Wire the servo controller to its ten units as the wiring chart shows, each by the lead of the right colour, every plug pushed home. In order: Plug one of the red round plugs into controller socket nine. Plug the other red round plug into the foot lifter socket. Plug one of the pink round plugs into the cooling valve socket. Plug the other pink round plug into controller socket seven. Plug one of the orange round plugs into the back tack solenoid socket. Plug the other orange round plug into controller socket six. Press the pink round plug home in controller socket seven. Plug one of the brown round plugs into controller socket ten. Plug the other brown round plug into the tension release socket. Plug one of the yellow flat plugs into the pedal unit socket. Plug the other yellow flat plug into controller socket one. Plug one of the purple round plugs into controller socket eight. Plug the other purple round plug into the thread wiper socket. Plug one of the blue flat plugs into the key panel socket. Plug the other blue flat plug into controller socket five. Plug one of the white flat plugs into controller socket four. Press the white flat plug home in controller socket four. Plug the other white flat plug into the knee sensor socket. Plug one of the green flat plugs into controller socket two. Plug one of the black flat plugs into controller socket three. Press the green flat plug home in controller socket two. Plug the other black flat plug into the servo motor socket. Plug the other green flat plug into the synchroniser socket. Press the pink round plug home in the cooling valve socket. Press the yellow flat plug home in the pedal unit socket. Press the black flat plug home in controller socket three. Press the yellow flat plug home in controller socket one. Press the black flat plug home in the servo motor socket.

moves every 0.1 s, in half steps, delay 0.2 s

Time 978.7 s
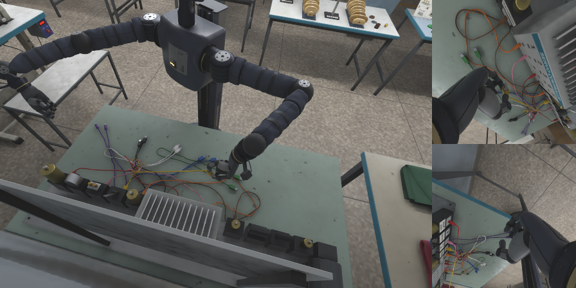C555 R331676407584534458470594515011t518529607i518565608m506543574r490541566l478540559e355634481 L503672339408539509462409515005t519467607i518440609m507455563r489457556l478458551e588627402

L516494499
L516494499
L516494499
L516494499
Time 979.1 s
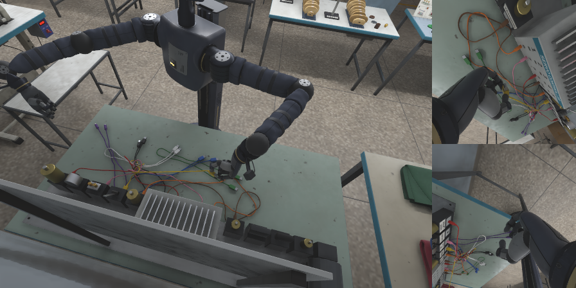C555 R331676407584534458470594515011t518529607i518565608m506543574r490541566l478540559e355634481 L505671339408539509462409515005t519467607i518440609m507455563r489457556l478458551e589627403

L516496499
L514496497
L514494497
L516494499
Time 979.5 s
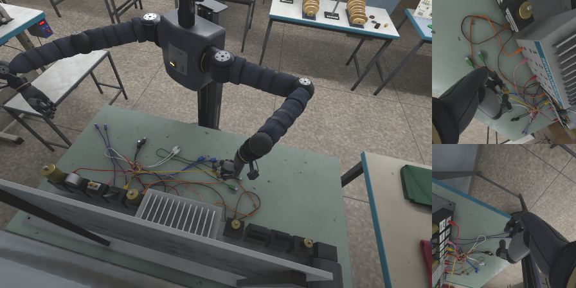C555 R331676407584534458470594515011t518529607i518565608m506543574r490541566l478540559e355634481 L508671338408539509462409515005t519467607i518440609m507455563r489457556l478458551e589627404

L516494499
L516494499
L516494499
L516494499
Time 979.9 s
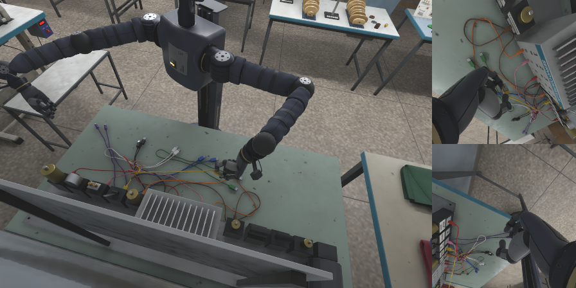C555 R330676407584534458470594515011t518529607i518565608m506543574r490541566l478540559e355634481 L510670338408539509462409515005t519467607i518440609m507455563r489457556l478458551e590627405

L514494497
L514494497
L516494499
L517494497501498499500
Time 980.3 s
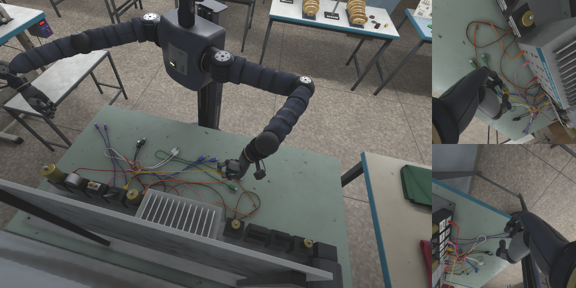C555 R330676407584534458470594515011t518529607i518565608m506543574r490541566l478540559e355634481 L512669338408539509462409515005t519467607i518440609m507455563r489457556l478458551e590626406

L516494496e503508503
L514494497500500500500t500480487i504520486
L516494499
L516496499
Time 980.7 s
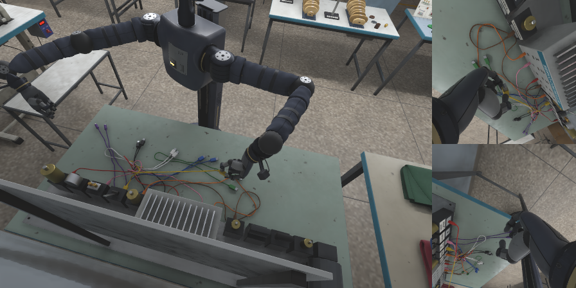C555 R330676407584534458470594515011t518529607i518565608m506543574r490541566l478540559e355634481 L514667337409539509462409515005t518467607i518440609m507455563r489457556l478458551e590627407

L514494497
L514494497
L517494497
L517494497
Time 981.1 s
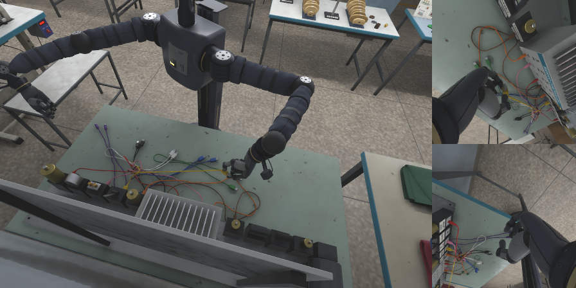C555 R330676407584534458470594515011t518529607i518565608m506543574r490541566l478540559e355634481 L516666337409540509462409515004t517467607i518440610m507455563r489457556l478458551e591627407

L516494499
L516494499
L517494497
L517494497
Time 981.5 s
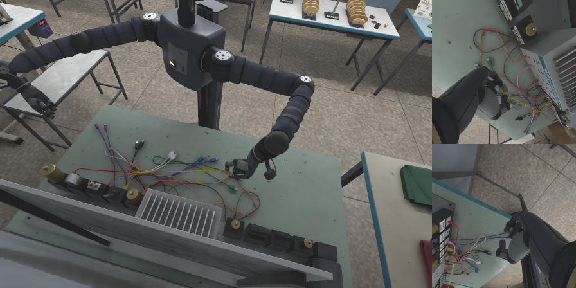C555 R330676407584534458470594515011t518529607i518565608m506543574r490541566l478540559e355634481 L519666337409540509462409515004t517467607i518440610m507455563r489457556l478458551e591627408

L517494497
L517494497
L517494497
L516494499
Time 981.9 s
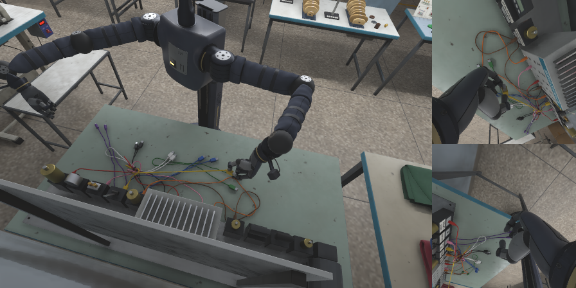C555 R330676407584534458470594515011t518529607i518565608m506543574r490541566l478540559e355634481 L521665336409539509462409515004t517467607i518440610m507455563r489457556l478458551e591627409

L513496499
hold
Lt503481488
hold
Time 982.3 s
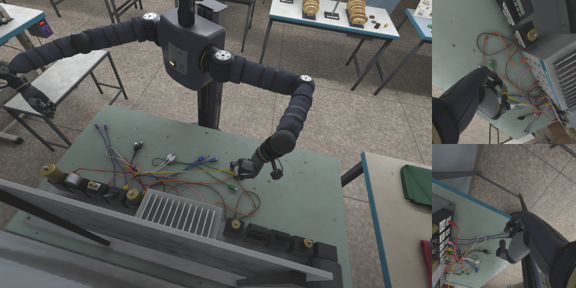C555 R330676407584534458470594515011t518529607i518565608m506543574r490541566l478540559e355634481 L522664336409539509462409515004t516467607i518440610m507455563r489457556l478458551e591627409

hold
hold
hold
hold
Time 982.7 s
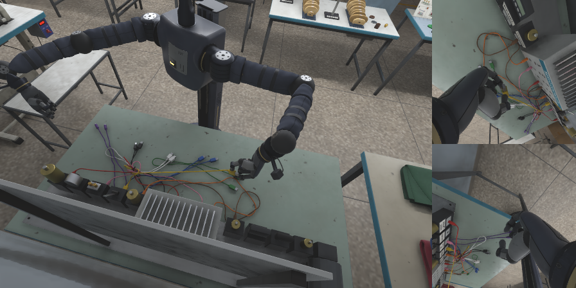C555 R330676407584534458470594515011t518529607i518565608m506543574r490541566l478540559e355634481 L522664336409539509462409515004t517467607i518440610m507455563r489457556l478458551e591627409

hold
L506500500
hold
hold
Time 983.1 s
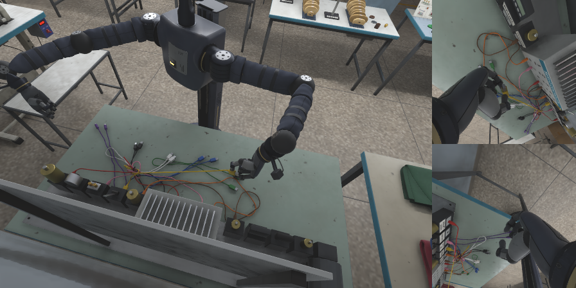C555 R330676407584534458470594515011t518529607i518565608m506543574r490541566l478540559e355634481 L522664336409539509462409515004t517467607i518440610m507455563r489457556l478458551e591627409

hold
hold
hold
hold
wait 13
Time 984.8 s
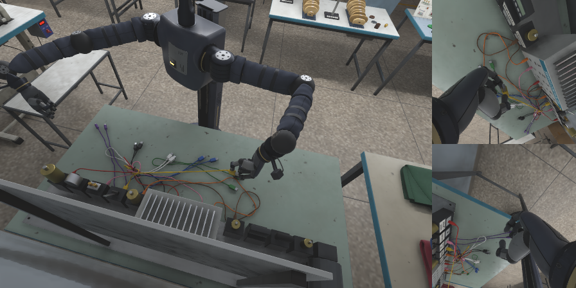C555 R330676407584534458470594515011t518529607i518565608m506543574r490541566l478540559e355634481 L522664336409539509462409515004t517467607i518440610m507455563r489457556l478458551e591627409

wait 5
Lt503481488
hold
hold
hold
hold
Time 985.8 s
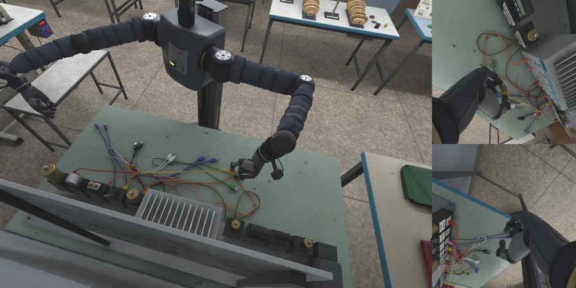C555 R330676407584534458470594515011t518529607i518565608m506543574r490541566l478540559e355634481 L522664336409539509462409515004t517467607i518440610m507455563r489457556l478458551e591627409

hold
hold
hold
hold
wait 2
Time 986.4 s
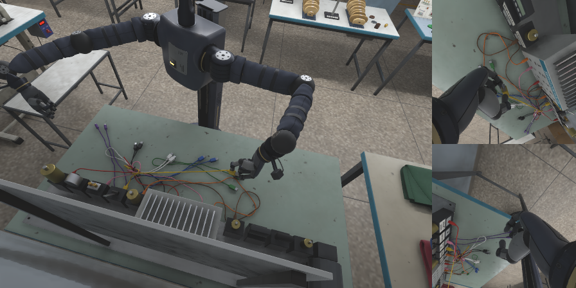C555 R330676407584534458470594515011t518529607i518565608m506543574r490541566l478540559e355634481 L522664336409539509462409515005t518467607i518440610m507455563r489457556l478458551e591627409

hold
hold
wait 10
Lt503481489i505520485
hold
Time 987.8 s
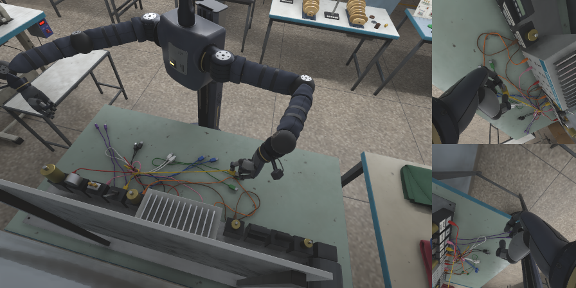C555 R330676407584534458470594515011t518529607i518565608m506543574r490541566l478540559e355634481 L523664336409539509462409515005t518467607i518440610m507455563r489457556l478458551e591627409

hold
hold
hold
hold
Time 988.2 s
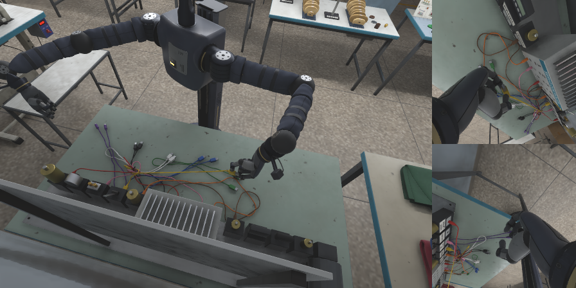C555 R330676407584534458470594515011t518529607i518565608m506543574r490541566l478540559e355634481 L523664336409539509462409515005t519468607i518441609m507455563r489457556l478458551e591627409

hold
hold
hold
hold
hold
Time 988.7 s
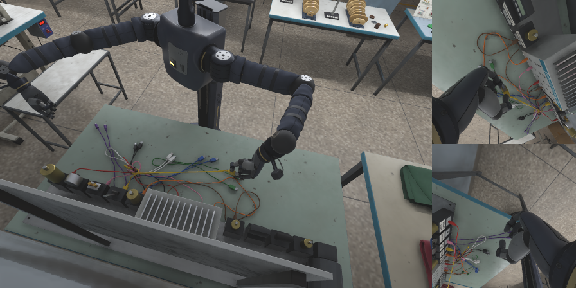C555 R330676407584534458470594515011t518529607i518565608m506543574r490541566l478540559e355634481 L523664336409539509462409515005t520468607i518441609m507455563r489457556l478458551e591627409

hold
hold
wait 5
Lt500480488i504519486
hold
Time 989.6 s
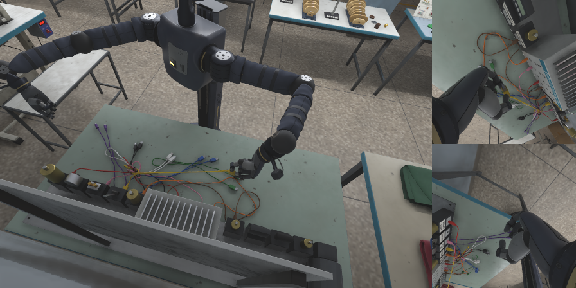C555 R330676407584534458470594515011t518529607i518565608m506543574r490541566l478540559e355634481 L523664336409539509462409515005t520468607i518441609m507455563r489457556l478458551e591627409

hold
hold
hold
hold
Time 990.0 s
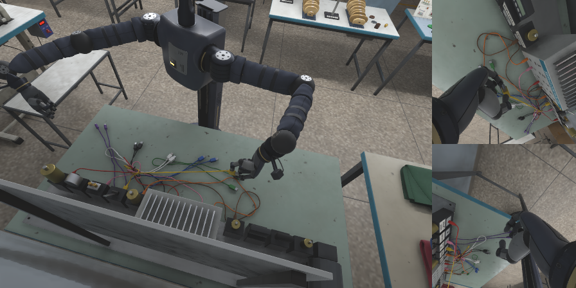C555 R330676407584534458470594515011t518529607i518565608m506543574r490541566l478540559e355634481 L523664336409539509462409515005t519468607i519441609m507455563r489457556l478458551e591627409

hold
hold
hold
hold
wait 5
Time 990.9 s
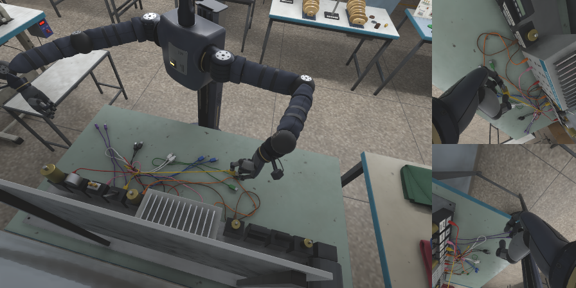C555 R330676407584534458470594515011t518529607i518565608m506543574r490541566l478540559e355634481 L523664336409539509462409515005t519468607i519441609m507455563r489457556l478458551e591627409

hold
hold
hold
hold
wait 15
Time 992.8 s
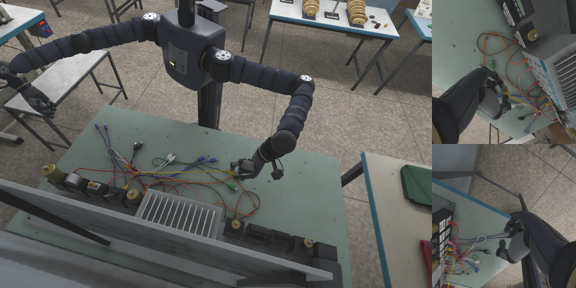C555 R331676407584534458470594515011t518529607i518565608m506543574r490541566l478540559e355634481 L523664336409539509462409515005t518468607i519441609m507455563r489457556l478458551e591627409

hold
hold
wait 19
Lt502480487i503519486
hold
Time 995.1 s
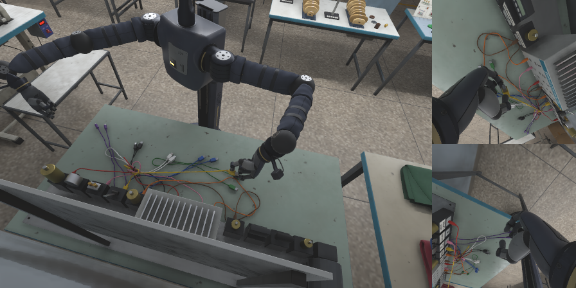C555 R331676407584534458470594515011t518529607i518565608m506543574r490541566l478540559e355634481 L523664336409539509462409515005t518468607i519441609m507455563r489457556l478458551e591627409

hold
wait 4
L500506500
L496512501
L490520504499500496500
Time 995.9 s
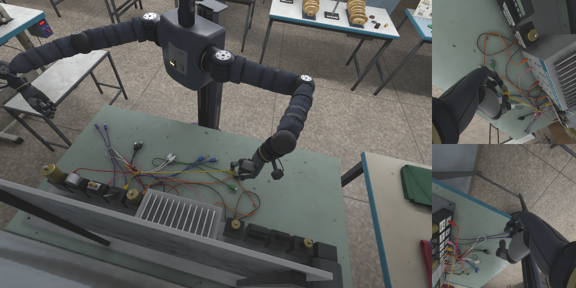C555 R331676407584534458470594515011t518529607i518565608m506543574r490541566l478540559e355634481 L522664336409539509462409515005t518468607i519441609m507455563r489457556l478458551e591627409

L484526504499500490500
L482528504496500482500
L480528503493498473500
L480528506493498470500
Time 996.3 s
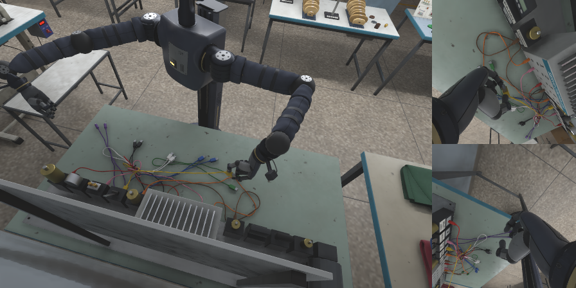C555 R331676407584534458469594515011t518529607i518565608m506543574r490541566l478540559e355634481 L520670337412546508455412516005t518468607i519441609m507455563r489457556l478458551e591626408

L480526506493498467500
L483524503493500467500
L483524503493500467500
L484524504495498469500
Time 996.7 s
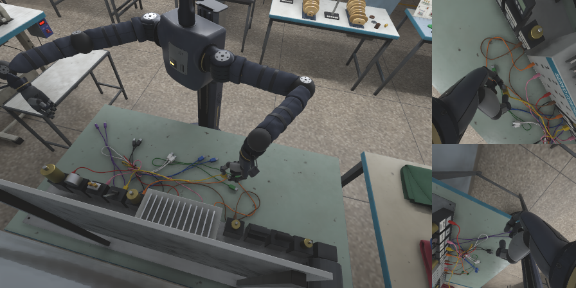C555 R331676407584534458469594515011t518529607i518565608m506543574r490541566l478540559e355634481 L516676337425566505436426520005t518468607i519441609m507455563r489457556l478458551e588625402

L484526504495498469500
L483526503493498467500
L480526503492500469500
L480526503492500469500
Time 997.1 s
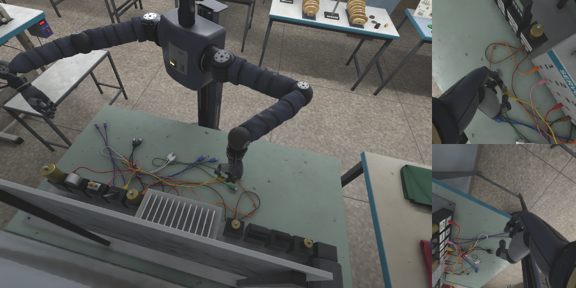C555 R331676407584534458469594515011t518529607i518565608m506543574r490541566l478540559e355634481 L514682338442582500420444522005t518468607i519441609m507455563r489457556l478458551e583626394

L483528503493498467500t503480487i503519487
L483532503493498467500
L482536501495500469500
L483542500493500470500
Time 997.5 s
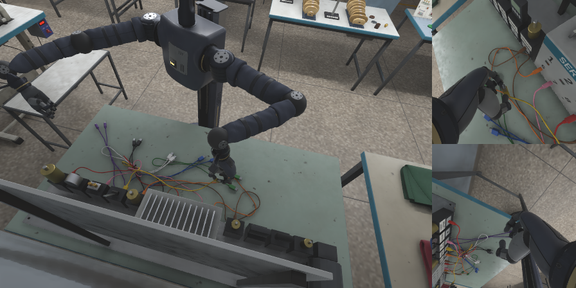C555 R331676407584534458469594515011t518529607i518565608m506543574r490541566l478540559e355634481 L511689338463593495409465524005t519468607i519441609m507455563r489457556l478458551e575629384

L484544498493498473500
L484546498494498475500
L484546498496500476500
L484540498496500479500
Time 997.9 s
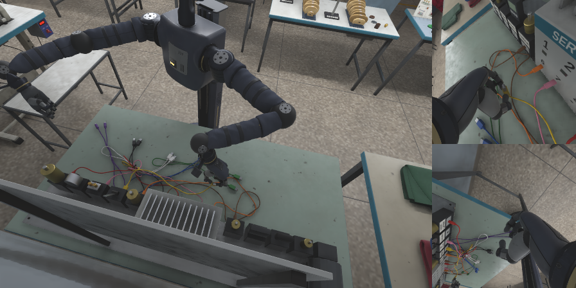C555 R331676407584534458469594515011t518529607i518565608m506543574r490541566l478540559e355634481 L508699338483598491404485524005t519468607i519441609m507455563r489457556l478458551e565635375

L487532499494500483500
L490524499496500487500
L493516499497500491500
hold
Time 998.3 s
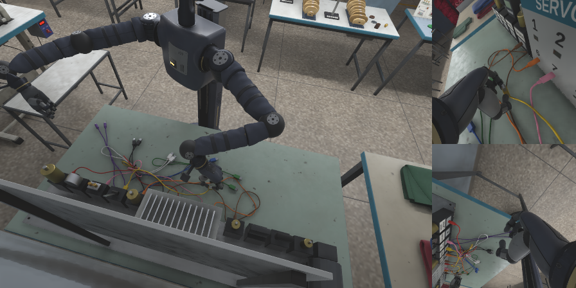C555 R331676407584534458469594515011t518529607i518565608m506543574r490541566l478540559e355634481 L506706337496599488403499525005t519468607i519441609m507455563r489457556l478458551e557640370

L500502500
hold
hold
hold
L499500501
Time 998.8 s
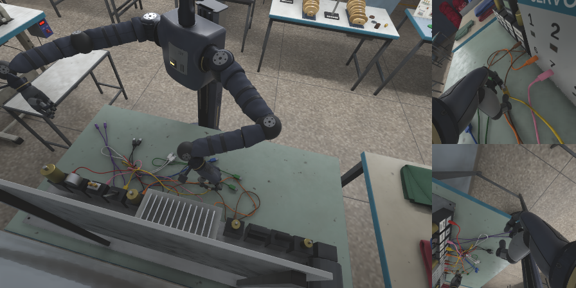C555 R331676407584534458470594515011t518529607i518565608m506543574r490541566l478540559e355634481 L505707337497599487403500525005t519468607i519441609m507455563r489457556l478458551e556641370

L499504501
L499506501
L497508503503498500500
L497510503
L496510501500500500500
L496510501
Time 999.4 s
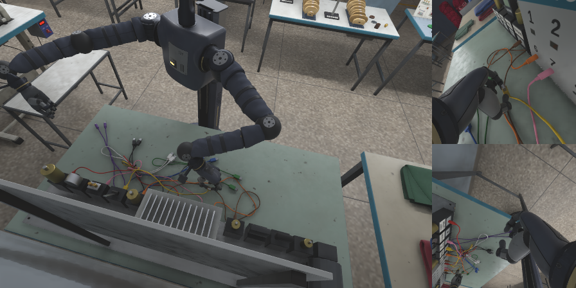C555 R331676407584534458469594515011t518529607i518565608m506543574r490541566l478540559e355634481 L505708337497599488403500524005t519468607i519441609m507455563r489457556l478458551e555641369

L500498500
hold
hold
hold
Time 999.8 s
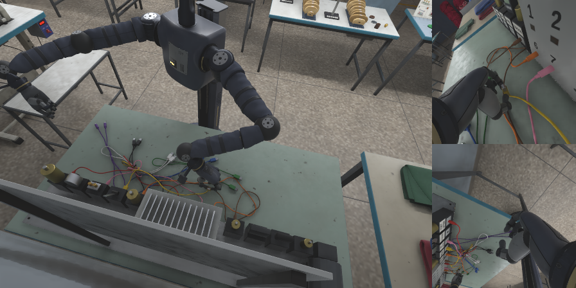C555 R331676407584534458470594515011t518529607i518565608m506543574r490541566l478540559e355634481 L505708337497599488403500524005t519468607i519441609m507455563r489457556l478458551e555641369

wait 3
L497502497
L499504496
L497504494499500501500
L497504494
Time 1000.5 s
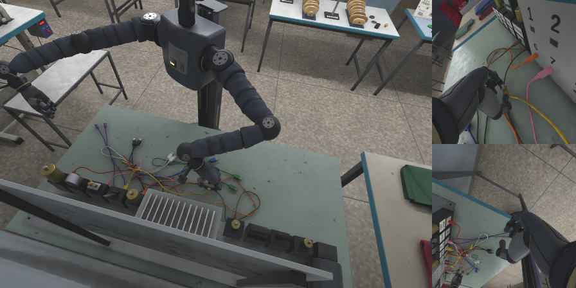C555 R331676407584534458470594515011t518529607i518565608m506543574r490541566l478540559e355634481 L504709337497599488403500524005t519468607i519441609m507455563r489457556l478458551e555642369

L497502494497500500500
L497504494
L499504496499500501500
L500504494499500501500
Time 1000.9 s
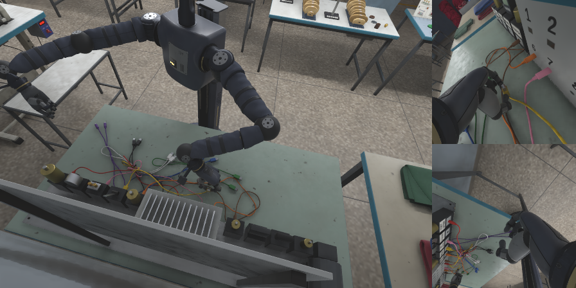C555 R331676407584534458469594515011t518529607i518565608m506543574r490541566l478540559e355634481 L504709336497599487403500524005t519468607i519441609m507455563r489457556l478458551e554642369

L499502493497500500500
L497504494497502500500
L497504494496500501500
L500504494496500501500
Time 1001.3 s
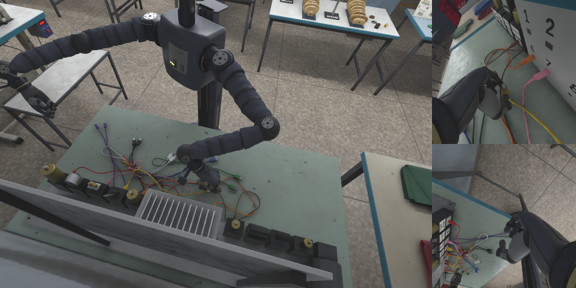C555 R331676407584534458469594515011t518529607i518565608m506543574r490541566l478540559e355634481 L504709335497599485403500524005t519468607i519441609m507455563r489457556l478458551e554642369

L500504494496500501500
L500506494496500501500
L497506494496500501500
L499504496496500501500
